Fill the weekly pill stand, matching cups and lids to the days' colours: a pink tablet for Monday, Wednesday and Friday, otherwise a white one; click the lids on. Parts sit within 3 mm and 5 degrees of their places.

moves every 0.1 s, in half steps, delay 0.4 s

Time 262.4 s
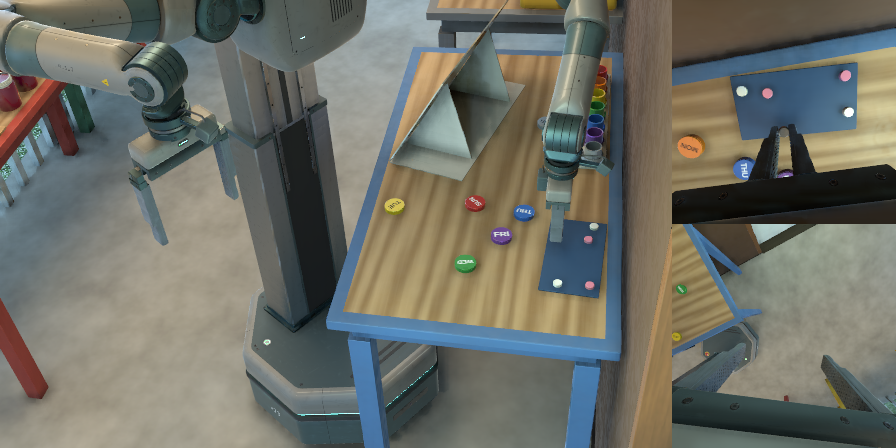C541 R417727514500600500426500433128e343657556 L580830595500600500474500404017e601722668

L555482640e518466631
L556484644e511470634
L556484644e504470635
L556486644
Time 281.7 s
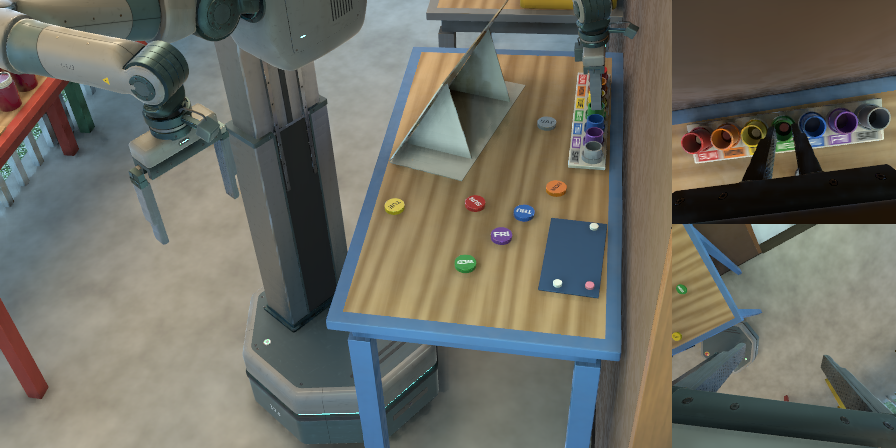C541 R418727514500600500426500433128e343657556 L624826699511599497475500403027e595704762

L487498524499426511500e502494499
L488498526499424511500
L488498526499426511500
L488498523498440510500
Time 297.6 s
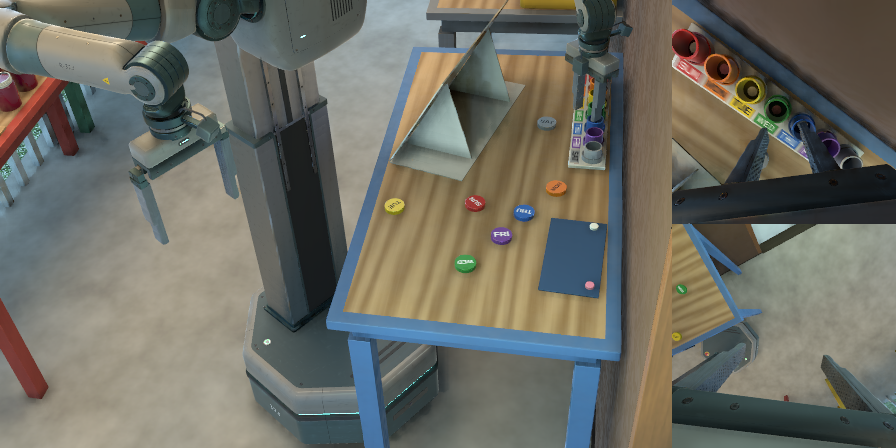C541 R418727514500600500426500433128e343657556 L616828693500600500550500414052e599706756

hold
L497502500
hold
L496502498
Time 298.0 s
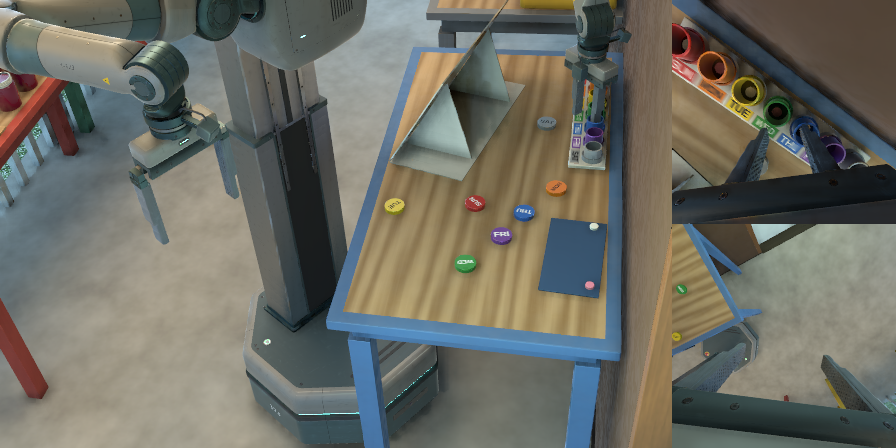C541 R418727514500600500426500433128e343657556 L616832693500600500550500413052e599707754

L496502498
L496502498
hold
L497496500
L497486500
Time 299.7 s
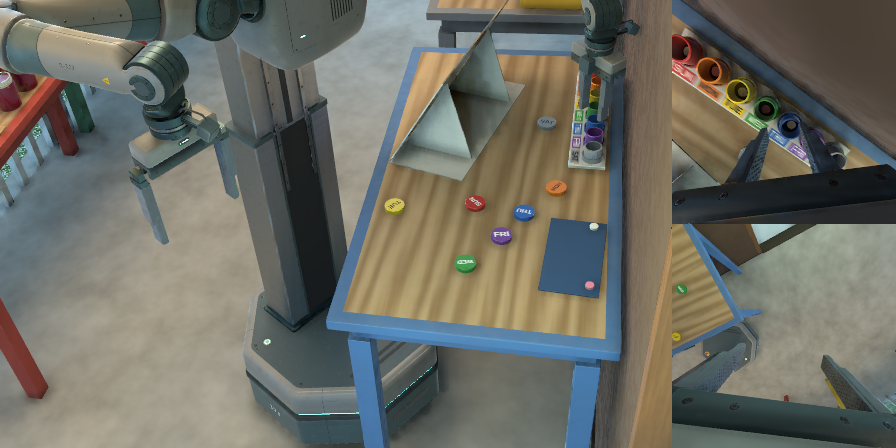C541 R418727514500600500426500433128e343657556 L619825688500600500550500413052e600706753

hold
hold
hold
hold
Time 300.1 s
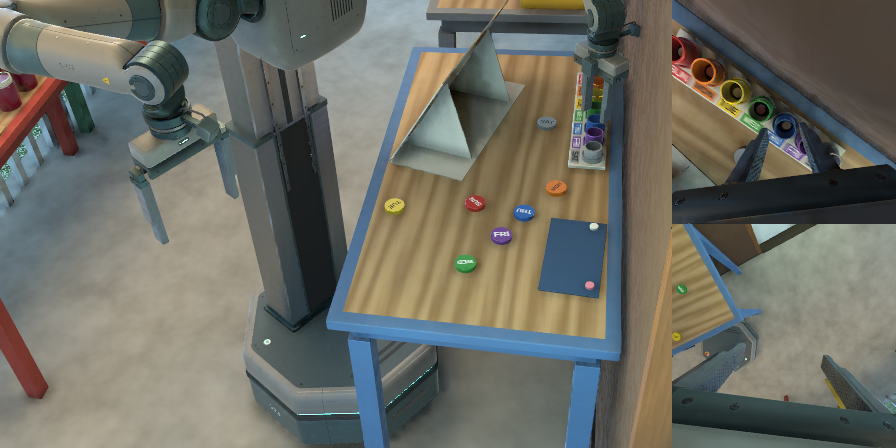C541 R418727514500600500426500433128e343657556 L620824686500600500550500413052e601706752

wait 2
L495498507
L490498513
L487498524
L484498534
L483498535
L483500530
L488506520
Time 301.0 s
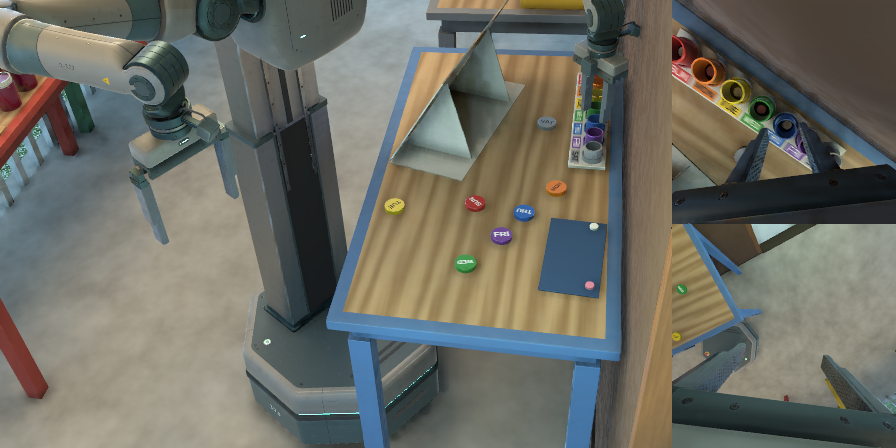C541 R418727514500600500426500433128e343657556 L619825687500600500550500413052e600706752

L493514511
L497522503
L497526500e509506482
L498530501e510506478
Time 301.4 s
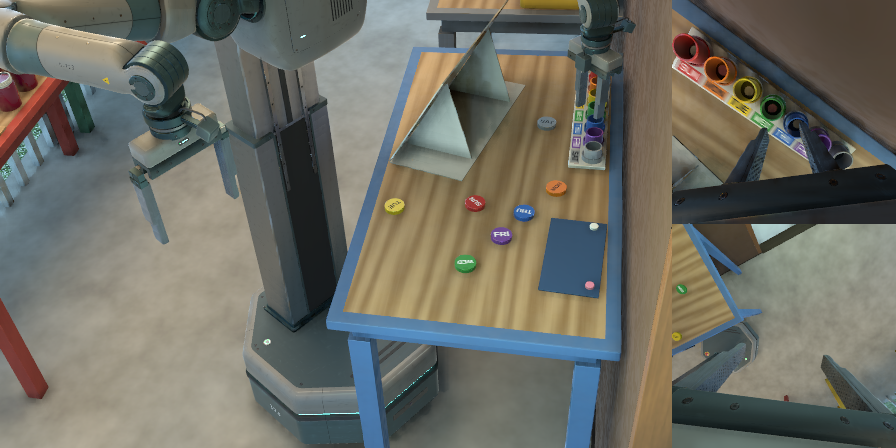C541 R418727514500600500426500433128e343657556 L617824692500600500550500413052e598705756

L498528501
L498524501
L498520501
hold
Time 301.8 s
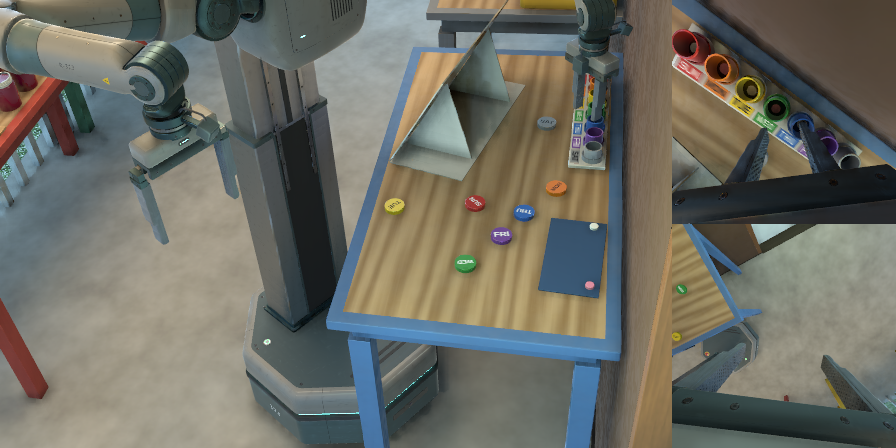C541 R418727514500600500426500433128e343657556 L616828693500600500550500413052e599706756

hold
hold
L498502504
hold
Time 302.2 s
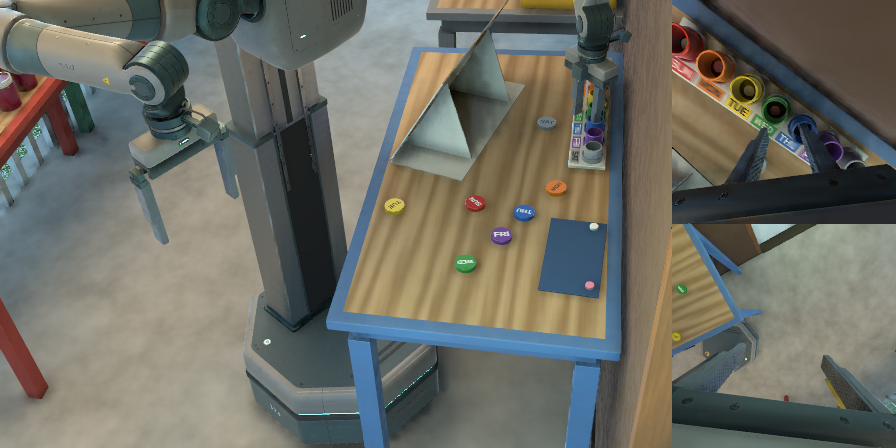C541 R418727514500600500426500433128e343657556 L616832693500600500550500413052e600707753

L497502505
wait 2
L497496505
L497486505
L497468505
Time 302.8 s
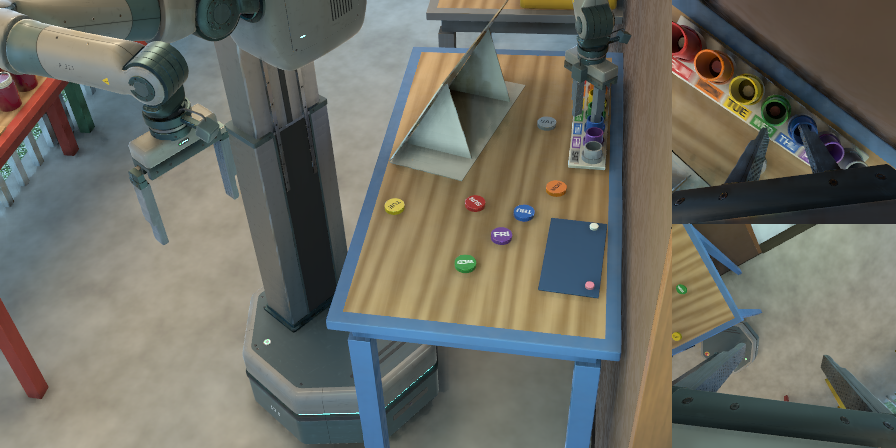C541 R418727514500600500426500433128e343657556 L616832693500600500550500413053e600707753

L500452503
L500452497
L501462492
L512478477
L520490465
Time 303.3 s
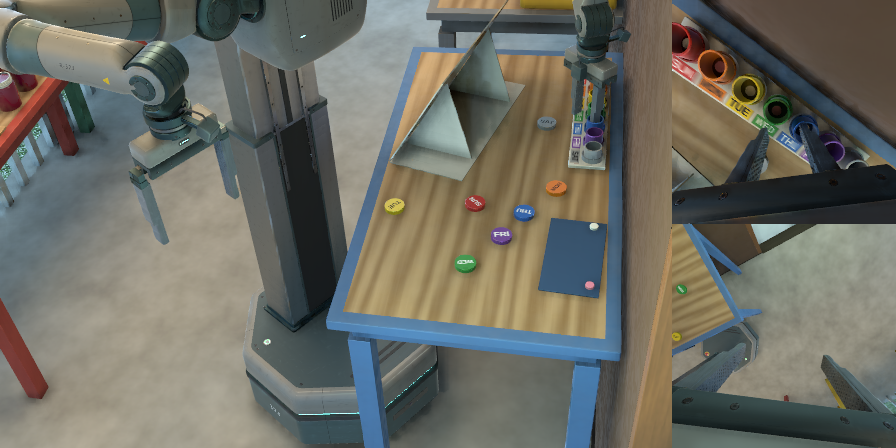C541 R418727514500600500426500433128e343657556 L616832693500600500550500413052e599707755

L522498464
L518500469
hold
hold
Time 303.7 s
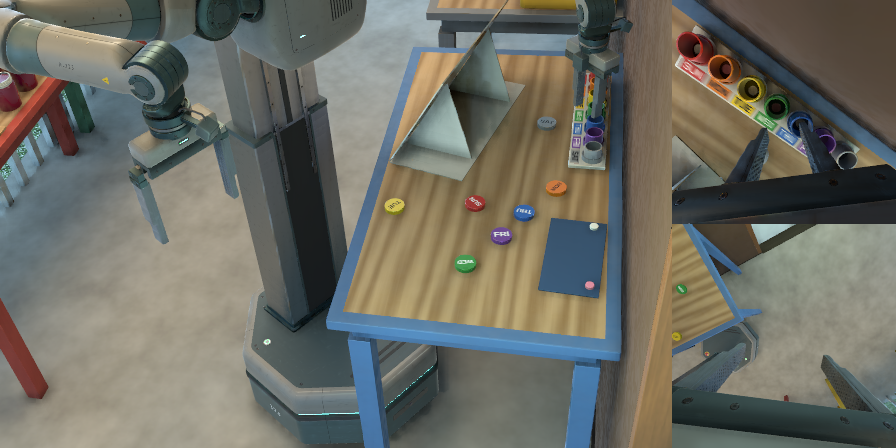C541 R417727514500600500426500433128e343657556 L617824692500600500550500413052e598705756

hold
hold
hold
hold
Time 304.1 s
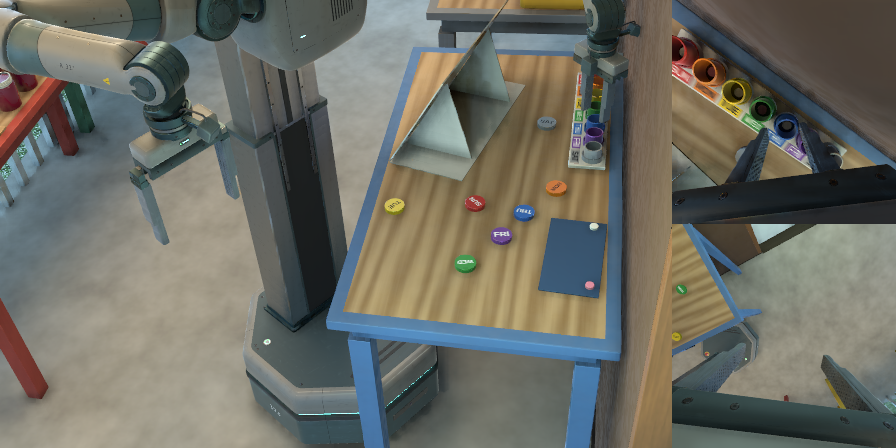C541 R418727514500600500426500433128e343657556 L620824687500600500550500413052e601706752

L497494490500506500500
L494488474500514497500
L488480442502532496500
L479478413502550493500
L470478384502566493500e534504406
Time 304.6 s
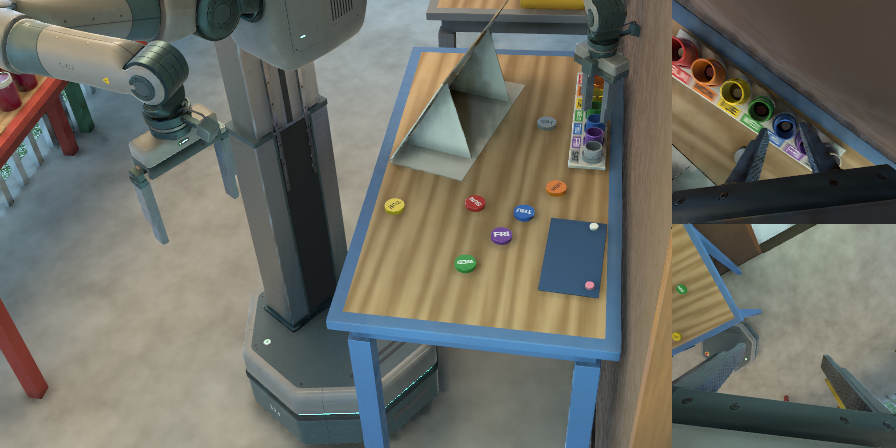C541 R418727514500600500426500433128e343657556 L620824686500600500550500413052e601706751

L462480365502574493500e535506390
L460484356501572492500e533506378
L462488355499566493500e528508372
L461494357499554496500
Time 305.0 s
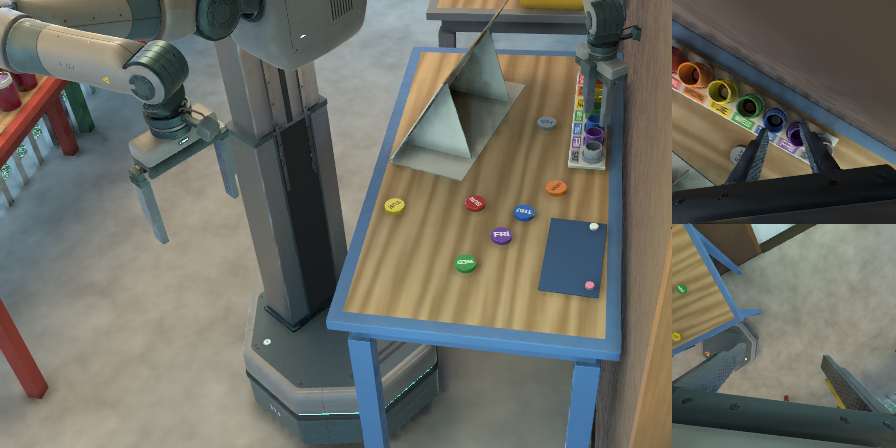C541 R418727514500600500426500433128e343657556 L619822679502600501537500407052e603706747

L463496359499542496500
L463500356499530496500
L462504355499522496478
L460510353497516497500
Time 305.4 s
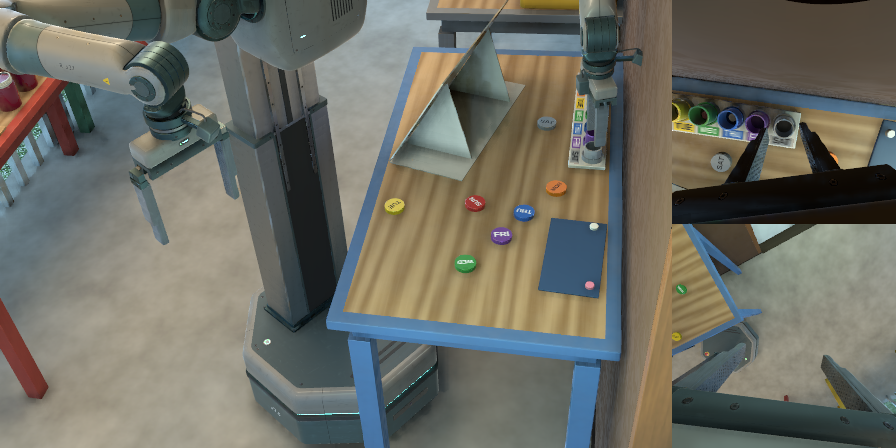C541 R418727514500600500426500433128e343657556 L613820657506600500499500400052e608707729

L457512356e486522355
L457516359499506498500
L458518360497504497500
L463516359
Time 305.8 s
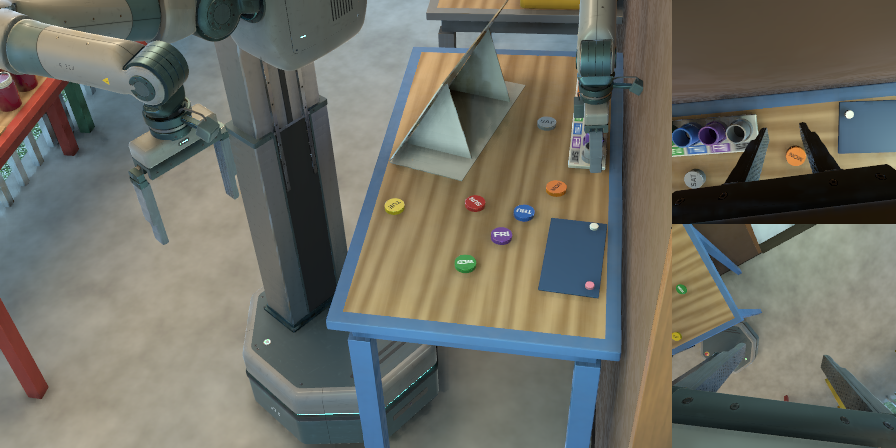C541 R418727514500600500426500433128e343657556 L608820634508600499479500402051e610710708

L466514356497502497500
L469512357
L469512357
L467514358497500497500
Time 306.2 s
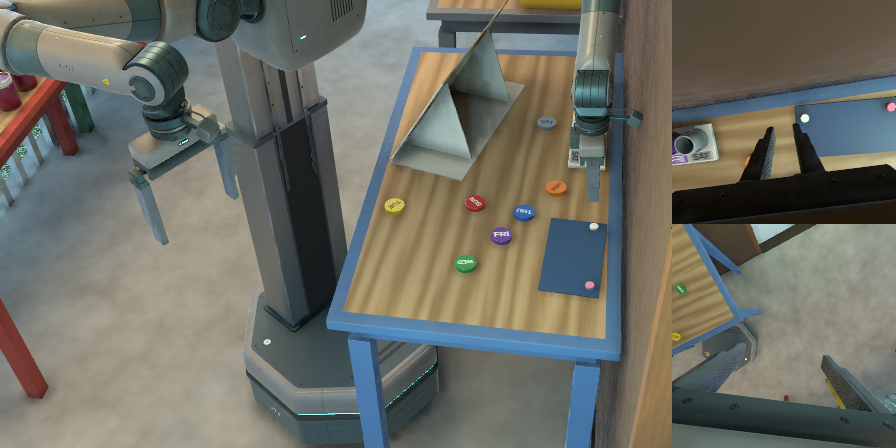C541 R418727514500600500426500433128e343657556 L602822613508600498475500403030e608714685

L465518362
L467524374
L473526390
L480528420
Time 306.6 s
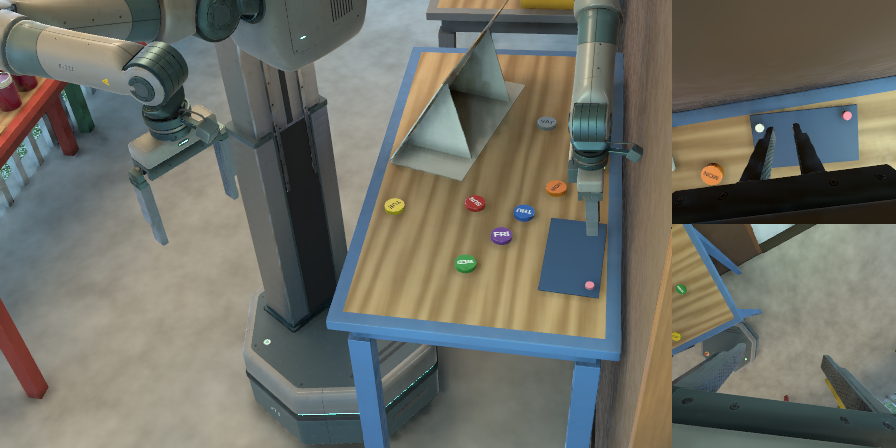C541 R417727514500600500426500433128e343657556 L597825587510600498474500403030e600718664

L487526451497498497500
hold
hold
hold
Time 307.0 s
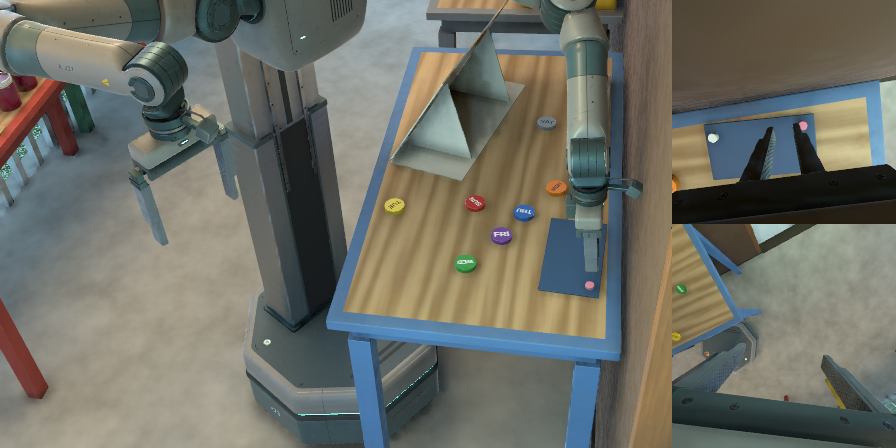C541 R417727514500600500426500433128e343657556 L592829566510599498474500403030e587724645

hold
hold
L500506503
L498512504
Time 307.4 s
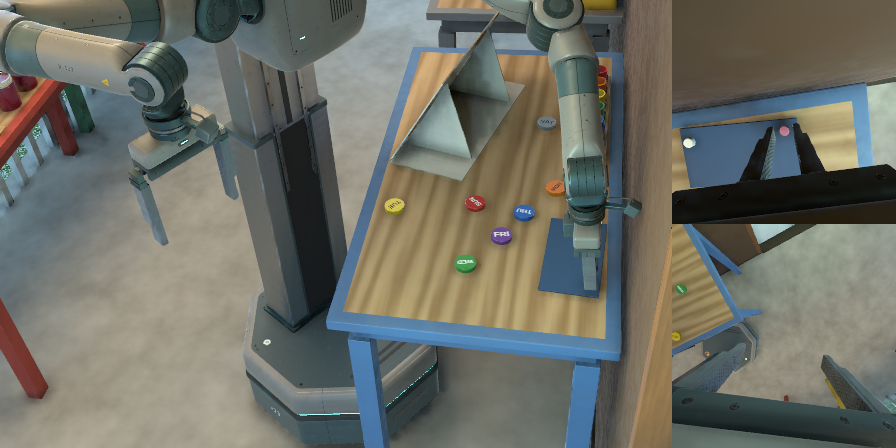C541 R417727514500600500426500433128e343657556 L590832560511599497475500403030e581728639

L498516504
L498514504
L500510506
L500506506
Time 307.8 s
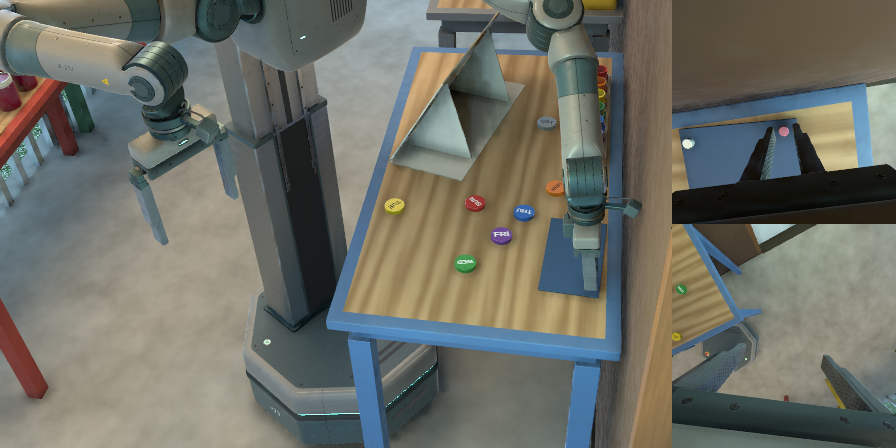C541 R417727514500600500426500433128e343657556 L590832560511599497475500403030e581728639

hold
hold
L500498503500500500470
L500498503
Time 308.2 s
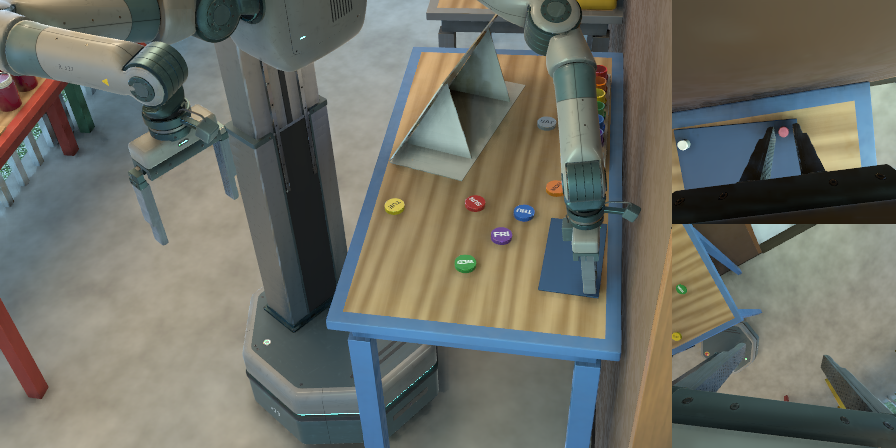C541 R417727514500600500426500433128e343657556 L590835560511599497475500403030e580730638

hold
hold
L500498503
hold
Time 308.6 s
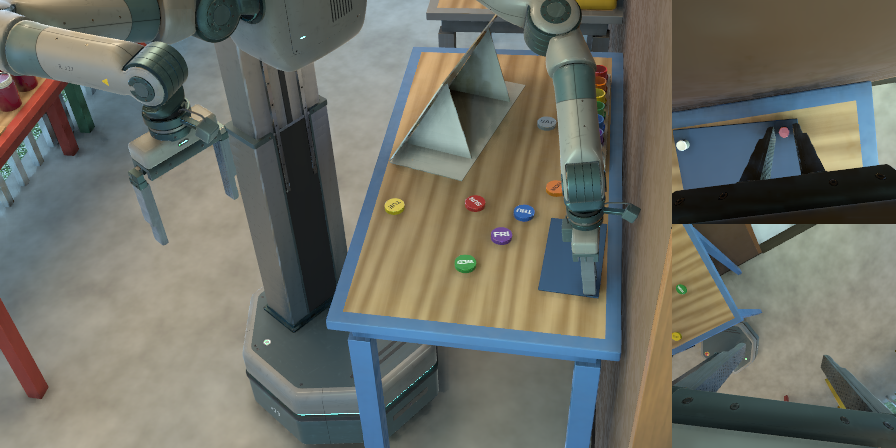C541 R417727514500600500426500433128e343657556 L590836560512599497475500403029e580730638

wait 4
L501498504
hold
hold
L501488507
L501476517
L508466540
L513464568
L522462601
L529464625
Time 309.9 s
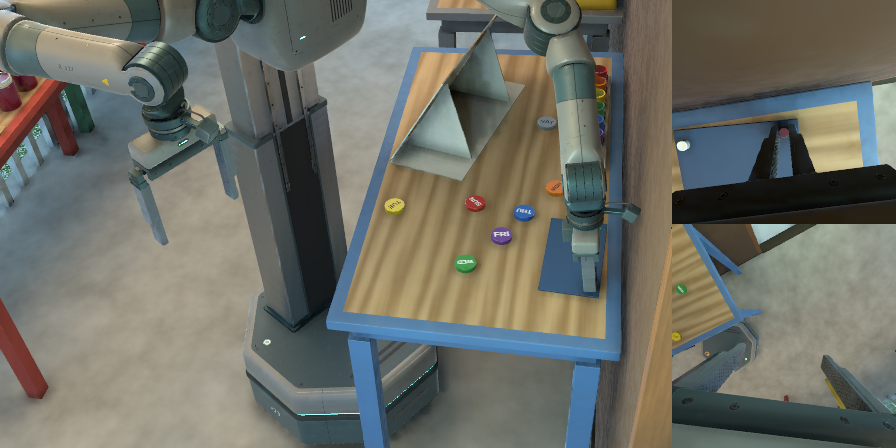C541 R417727514500600500426500433128e343657556 L590836560511599497475500403017e580730639

L532470640
L531476649e573460621
L531482649
L533484648
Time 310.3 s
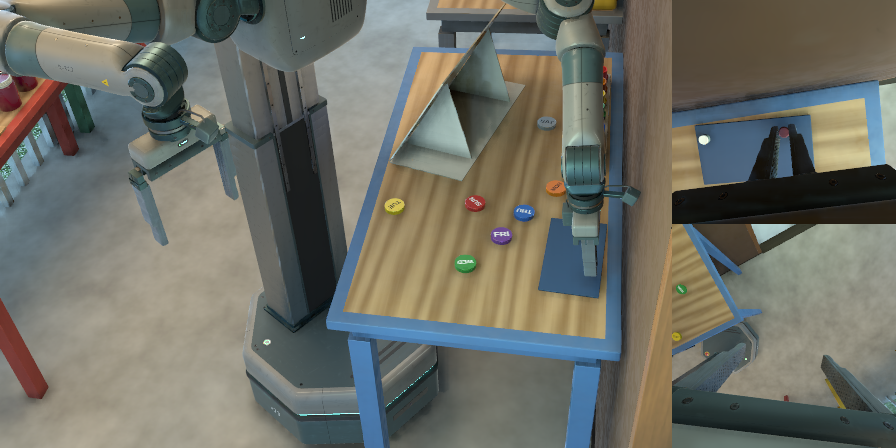C541 R417727514500600500426500433128e343657556 L592831568512599497475500403017e589725647

L533484648
L533484648
L534480649
L536478652
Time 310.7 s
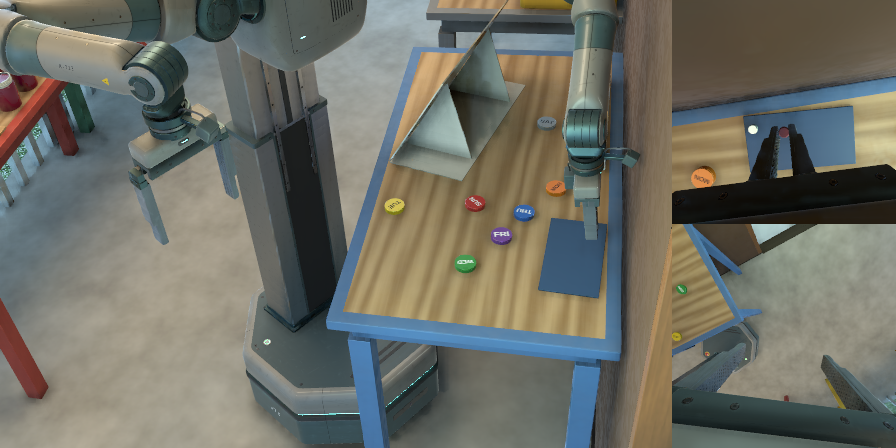C541 R418727514500600500426500433128e343657556 L597826591512599496475499403017e601718667

L536478652
L537480649
L537484647e502470634
L538488645
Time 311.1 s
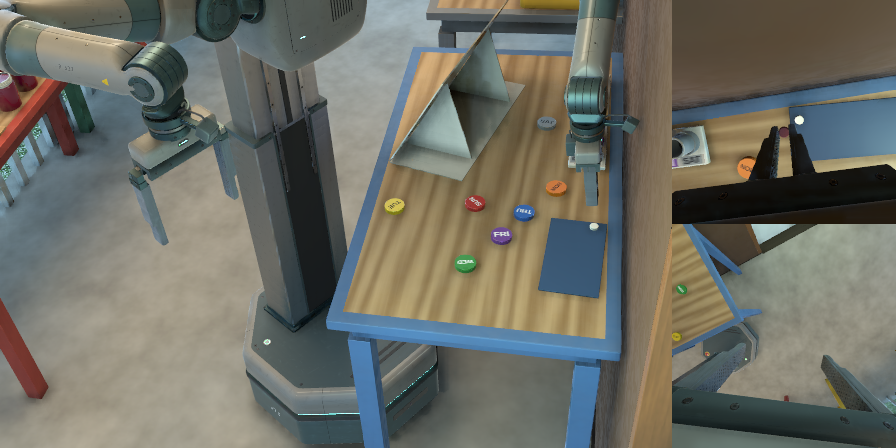C541 R417727514500600500426500433128e343657556 L602824614512599496475499403017e608714688

L536488645
L531490646
L529496637
L529502625
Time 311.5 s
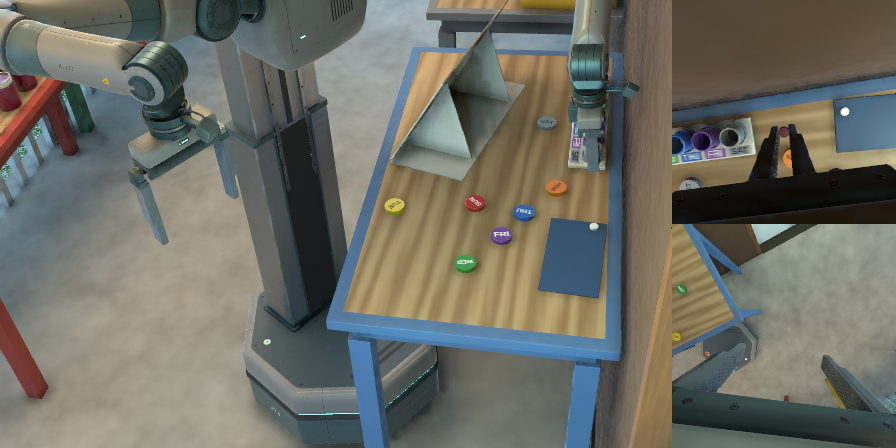C541 R418727514500600500426500433128e343657556 L608821637512599496475500403017e610710712

L524510594
L517514564
L508512535
hold
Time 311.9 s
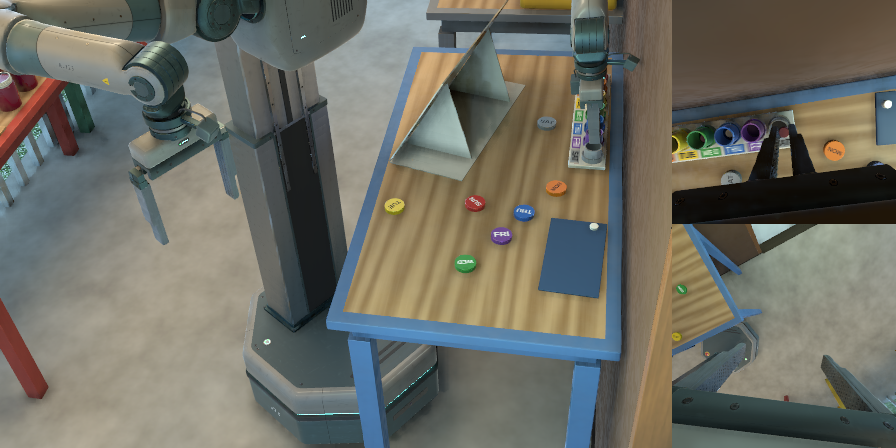C541 R418727514500600500426500433128e343657556 L613819660511599497475500403017e607706733

hold
hold
hold
hold
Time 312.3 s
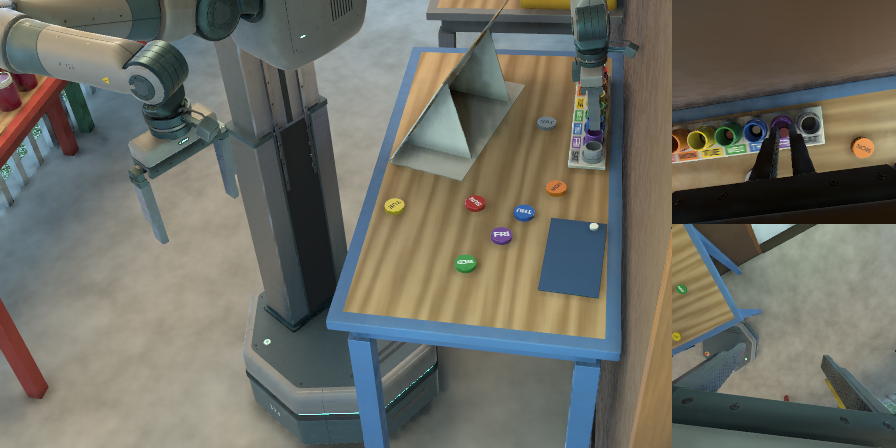C541 R418727514500600500426500433128e343657556 L617821672511599497475500403017e604705744

hold
L499500498
hold
hold
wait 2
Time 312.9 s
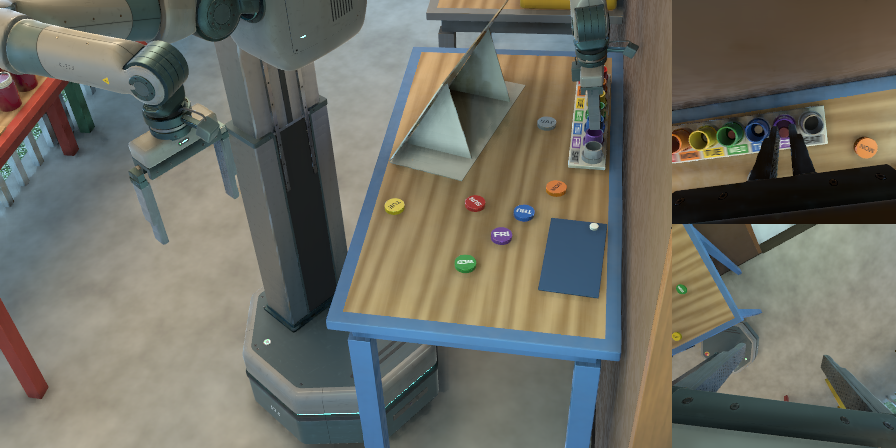C541 R418727514500600500426500433128e343657556 L617822673511599497475500403017e604705744

L500506503
L501512502
L500518500
L498520501
L497516503
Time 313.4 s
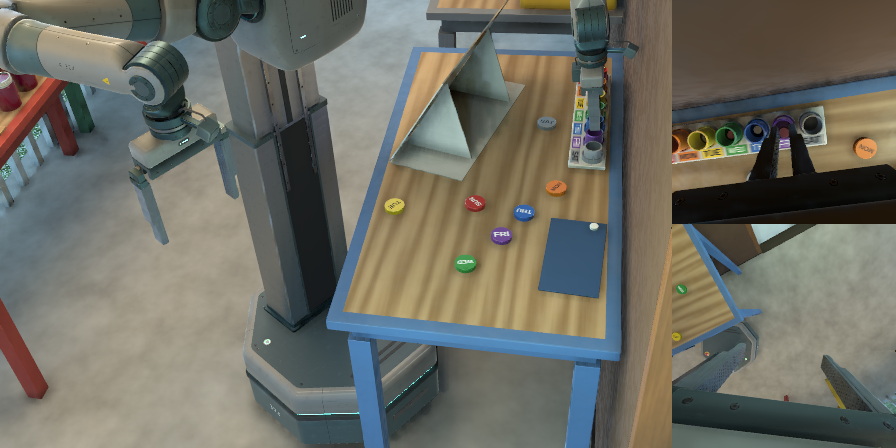C541 R418727514500600500426500433128e343657556 L617822673511599497475500403017e604705744

L497510503500500500515
L498504501500502500510
L498500501
hold
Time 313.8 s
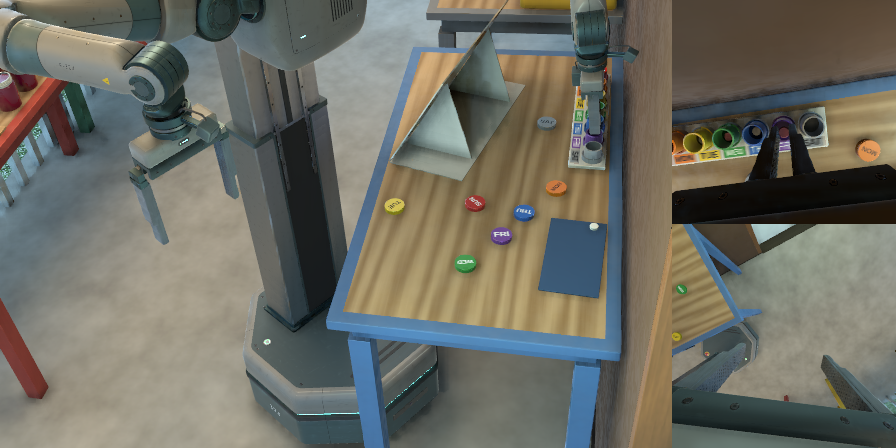C541 R418727514500600500426500433128e343657556 L617825672511599497475500403017e605707742

hold
hold
hold
L500490500
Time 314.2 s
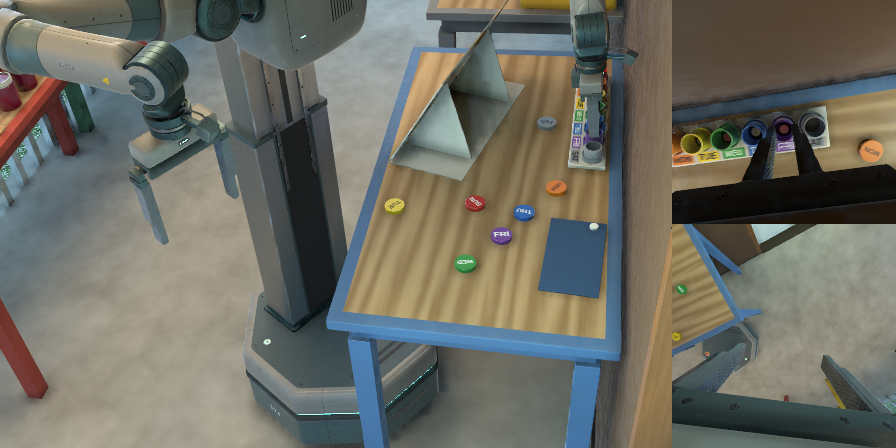C541 R418727514500600500426500433128e343657556 L617826673511599497474500403027e605707742

L499482493
L495476473e509488477
L489476447
L482484416
L476494390
